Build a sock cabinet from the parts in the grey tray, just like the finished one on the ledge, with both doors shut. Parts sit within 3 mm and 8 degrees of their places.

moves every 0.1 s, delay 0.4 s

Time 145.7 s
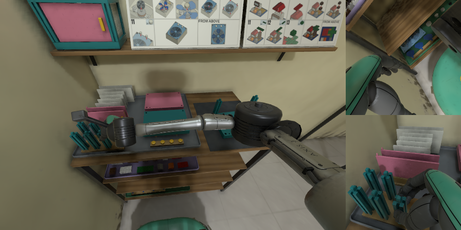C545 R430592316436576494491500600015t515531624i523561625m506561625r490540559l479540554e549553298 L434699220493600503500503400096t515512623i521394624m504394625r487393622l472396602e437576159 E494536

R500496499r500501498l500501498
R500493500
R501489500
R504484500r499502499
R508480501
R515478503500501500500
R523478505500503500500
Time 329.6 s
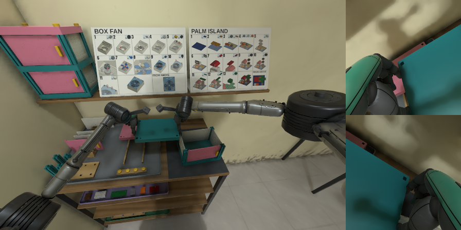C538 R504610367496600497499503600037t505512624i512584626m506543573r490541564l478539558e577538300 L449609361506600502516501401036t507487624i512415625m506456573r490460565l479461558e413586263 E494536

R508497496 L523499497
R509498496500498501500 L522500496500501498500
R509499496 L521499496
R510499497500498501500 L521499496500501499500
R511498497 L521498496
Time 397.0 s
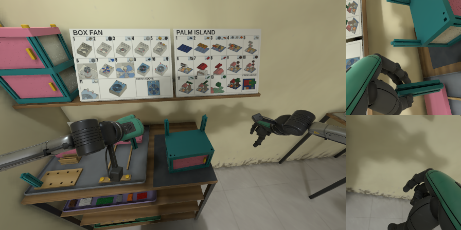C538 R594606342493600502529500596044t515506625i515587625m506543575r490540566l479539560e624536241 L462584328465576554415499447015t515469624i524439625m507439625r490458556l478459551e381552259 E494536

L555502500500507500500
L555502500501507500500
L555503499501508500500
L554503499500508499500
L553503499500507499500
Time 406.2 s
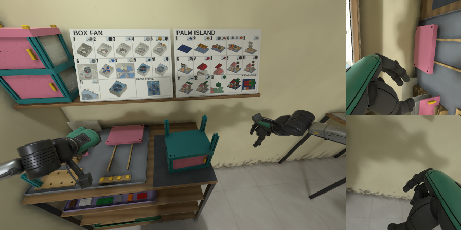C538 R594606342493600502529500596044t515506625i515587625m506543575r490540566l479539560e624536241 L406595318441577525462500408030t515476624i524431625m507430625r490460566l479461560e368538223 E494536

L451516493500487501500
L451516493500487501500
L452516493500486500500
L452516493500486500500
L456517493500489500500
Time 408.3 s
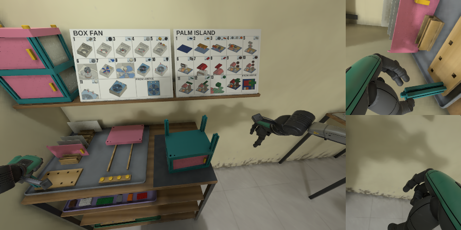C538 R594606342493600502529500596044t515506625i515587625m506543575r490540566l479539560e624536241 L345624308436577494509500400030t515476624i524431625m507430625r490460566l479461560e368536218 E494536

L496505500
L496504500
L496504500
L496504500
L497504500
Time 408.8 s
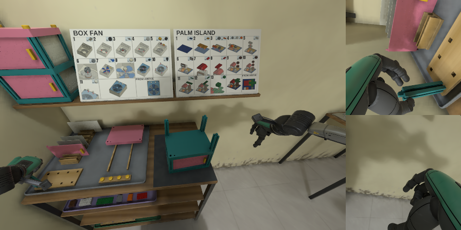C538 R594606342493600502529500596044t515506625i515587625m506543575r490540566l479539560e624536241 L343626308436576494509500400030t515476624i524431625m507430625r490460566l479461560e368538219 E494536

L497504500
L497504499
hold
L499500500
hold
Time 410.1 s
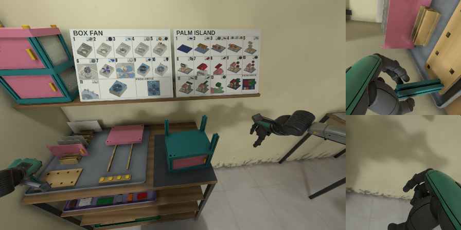C538 R594606342493600502529500596044t515506625i515587625m506543575r490540566l479539560e624536241 L340629308436576494509500400028t515475624i524432625m506431625r490460566l479461560e368539219 E494536

Lt500497500i500505500m500505500
Lt500499500i500501500m500501500
Lt501494499i499502499m500502499r500500498l500500499
Lt501489497i499503498m499503497r500500497l500500497
Lt501488496i499504498m499504497l501500497
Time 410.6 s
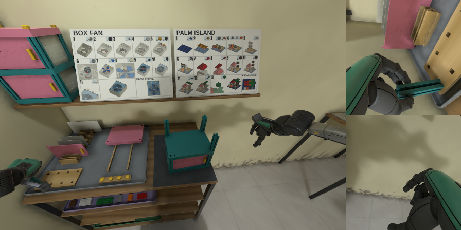C538 R594606342493600502529500596044t515506625i515587625m506543575r490540566l479539560e624536241 L340629308436576494509500400017t515472624i524439626m507439626r490460566l479461560e368539219 E494536

Lt501488497i499506499m500506498r500500497
Lr500500497l501499498
Li499507498l500500498
Lr500500497l500500498
Ll500500498
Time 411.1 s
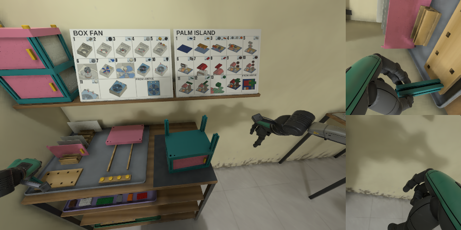C538 R594606342493600502529500596044t515506625i515587625m506543575r490540566l479539560e624536241 L340629308436576494509500400015t515470624i524439625m506439625r490460563l479461557e368539219 E494536

Li499505499r500499497l500499498
hold
L500498500r500499498l500499498
L500496500
L500493500
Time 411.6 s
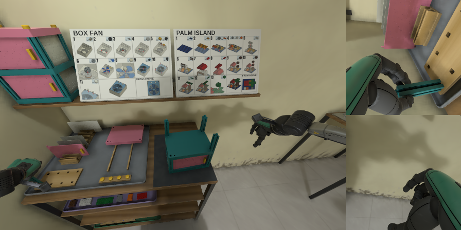C538 R594606342493600502529500596044t515506625i515587625m506543575r490540566l479539560e624536241 L340629308436576494509500400015t515470624i523440626m507440625r490460559l479460553e368539219 E494536

L501490500r500499499l500499499
L504486501
L509482502
L514478502t500489497r500499499
L520475503
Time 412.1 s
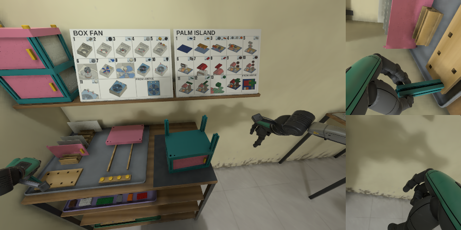C538 R594606342493600502529500596044t515506625i515587625m506543575r490540566l479539560e624536241 L340626308436576494509500400015t515470624i523440626m507440626r490459557l478459552e368538218 E494536

L527475504499503500500
L534477505499506500500
L541479506500510500500
L547481506500513500500
L550482506500515500500
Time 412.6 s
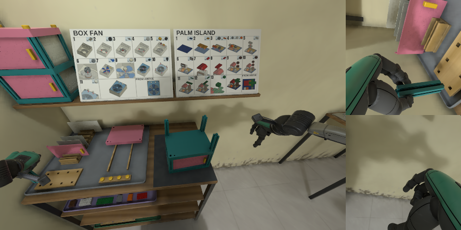C538 R594606342493600502529500596044t515506625i515587625m506543575r490540566l479539560e624536241 L351614310435576496506500400015t515470624i523440626m507440626r490458556l478458551e368534216 E494536

L550482507500515499500
L550482507500514499500
L551482506500514499500
L551482506500515500500
L550482507499515500500
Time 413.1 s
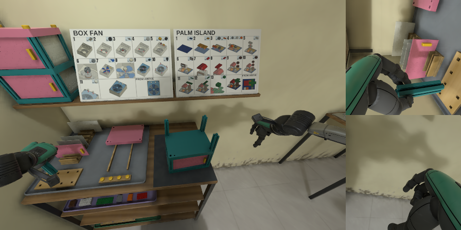C538 R594606342493600502529500596044t515506625i515587625m506543575r490540566l479539560e624536241 L373605313436576510485500401015t515470624i523440626m507440626r490458556l478458551e368531214 E494536

L550481508499515500500
L550482507500515499500
L550483506500515499500
L550485506500516499500
L551489505500517500500e501512523
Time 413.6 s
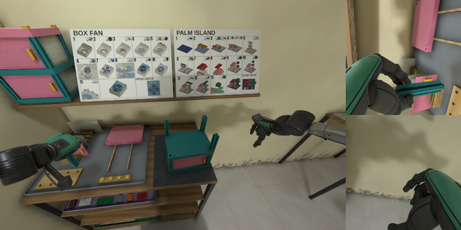C538 R594606342493600502529500596044t515506625i515587625m506543575r490540566l479539560e624536241 L402595317441576527458499409015t515470624i523440626m507440626r490458556l478458551e368534218 E494536

L552492503500518500500
L552494502500518500500
L553497500500518499500
L553497500500518499500
L553496500500518499500
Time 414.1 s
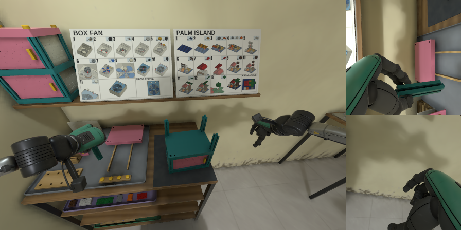C538 R594606342493600502529500596044t515506625i515587625m506543575r490540566l479539560e624536241 L426589320451576541435500424015t515470624i523440626m507440626r490458556l478458551e368541229 E494536

L553496500500518500500
L553496499500518500500
L553496499500519499500
L552496500500519499500e519509533
L550497501500517499500e522507533
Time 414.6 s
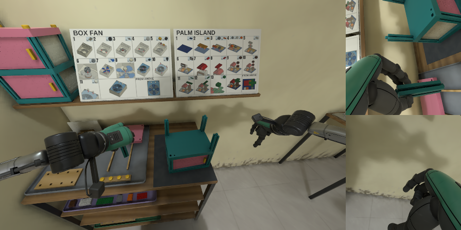C538 R594606342493600502529500596044t515506625i515587625m506543575r490540566l479539560e624536241 L454587321466577554415499448015t515470624i523440626m507440626r490458556l478458551e373550245 E494536

L547499502501515500500e523507531
L539503504501511500500
L530506506500507499500
L523508507
L518509507
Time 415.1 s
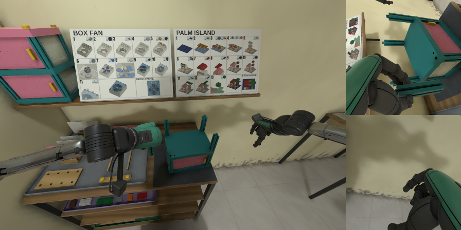C538 R594606342493600502529500596044t515506625i515587625m506543575r490540566l479539560e624536241 L481586321485577562403500476015t515470624i523440626m507440626r490458556l478458551e384555262 E494536

L512508506
L508505504t502489497i500505498m499506497
hold
hold
L500500500
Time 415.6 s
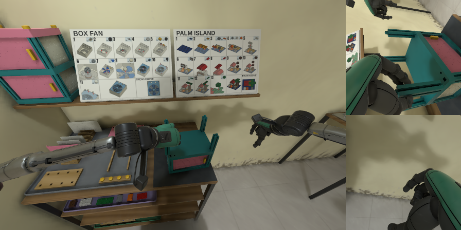C538 R594606342493600502529500596044t515506625i515587625m506543575r490540566l479539560e623536241 L493591325489577563402500482015t515470624i523440626m507440626r490458556l478458551e393560270 E494536

hold
hold
L502502499500501501500
L503504498
L503504498
hold
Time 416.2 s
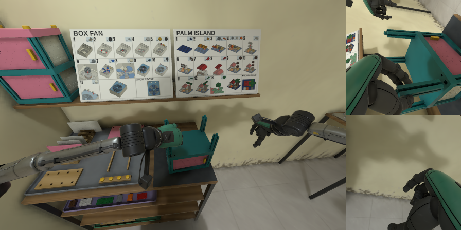C538 R594606342493600502529500596044t515506625i515587625m506543575r490540566l479539560e624536241 L494591325489577563402500482015t516470624i524440625m506440625r490458556l478458551e394560271 E494536

hold
hold
hold
L499499500500499501500
L499500500
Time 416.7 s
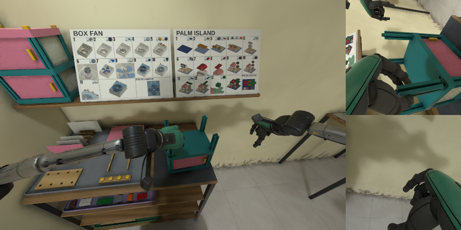C538 R594606342493600502529500596044t515506625i515587625m506543575r490540566l479539560e624536241 L495592324489577563401500483015t516470624i524440625m506440625r490458556l478458551e395561271 E494536

L500502500t500488497m500505498
L500505500
L500505500
L500505500
L500505500
L500505499
L500505499
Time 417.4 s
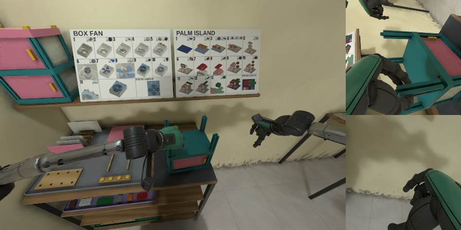C538 R594606342493600502529500596044t515506625i515587625m506543575r490540566l479539560e623536241 L495594325488577563402499482015t515470624i524440625m507440625r490458556l478458551e395562271 E494536

L499505500
L500499500
L499499500
hold
hold
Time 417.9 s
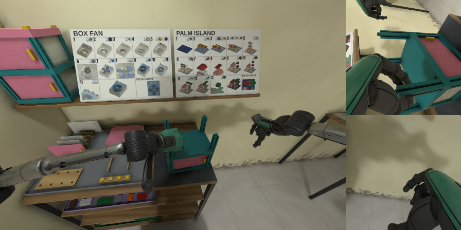C538 R594606342493600502529500596044t515506625i515587625m506543575r490540566l479539560e623536241 L495596324488576563402499483015t514470624i524440625m507440625r490458556l478458551e395563270 E494536

hold
hold
Lt501491498i499504499m499504499
Lt500497499i500501499m500502499
Lt500501500i500499500m500499500
Lt500501500i500499500
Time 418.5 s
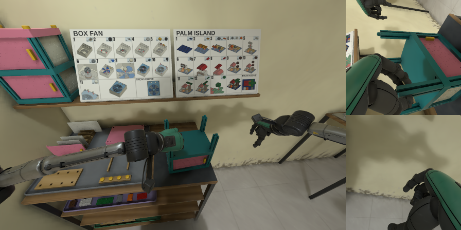C538 R594606342493600502529500596044t515506625i515587625m506543575r490540566l479539560e623536241 L495595324488577563402499482015t515470624i524440625m507440625r490458556l478458551e395563271 E494536

Lt500501500i500498500m500498500
Lt500502500i500498500m500498500
Lt500505500i500494500m500494500r500500501l500500501
Lt500509500i500489500m500489500r500500503l501502503
Lt501506500r500501504l501503504
Lr500502507l500501504
